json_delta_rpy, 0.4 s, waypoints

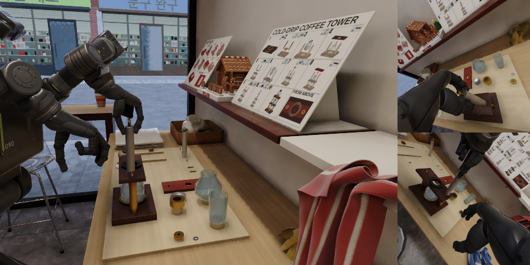R 361 -182 1034, 0 1 -100, 82 57 0, 63, tips 15 8 125, 24 85 126, 6 86 126, -10 40 66, -22 39 59. L 434 -17 1074, 0 1 -100, -77 -64 -1, 17, tips 15 -30 124, 24 -62 125, 6 -62 125, -10 -42 56, -22 -42 51. Base. Camera 642 -770 1281, 0 96 -27, 100 1 2

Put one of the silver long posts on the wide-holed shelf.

{"right": {"position": {"x": 0.6, "y": 0.6, "z": -0.3}, "rotation": {"roll": -0.1, "pitch": 0.0, "yaw": 0.0}, "thumb": {"thumb_x": 0.1, "thumb_y": -0.7, "thumb_z": 0.0}, "index": {"index_x": 0.0, "index_y": 0.1, "index_z": 0.0}, "middle": {"middle_x": 0.0, "middle_y": 0.1, "middle_z": 0.0}, "ring": {"ring_x": 0.0, "ring_y": 0.0, "ring_z": 0.1}, "little": {"little_x": 0.3, "little_y": 0.0, "little_z": -0.7}}, "left": {"position": {"x": 1.1, "y": 0.7, "z": -2.8}, "rotation": {"roll": -0.1, "pitch": 0.1, "yaw": -0.1}, "grip": 0.03, "thumb": {"thumb_x": 1.0, "thumb_y": -16.3, "thumb_z": -5.0}, "index": {"index_x": -1.3, "index_y": 7.3, "index_z": -2.3}, "middle": {"middle_x": -0.2, "middle_y": 8.1, "middle_z": -3.2}, "ring": {"ring_x": -0.2, "ring_y": -0.2, "ring_z": -0.1}, "little": {"little_x": 0.4, "little_y": 0.0, "little_z": -0.2}}, "base": {"forward": 0.0, "left": 0.1, "turn_left": 0.0}}
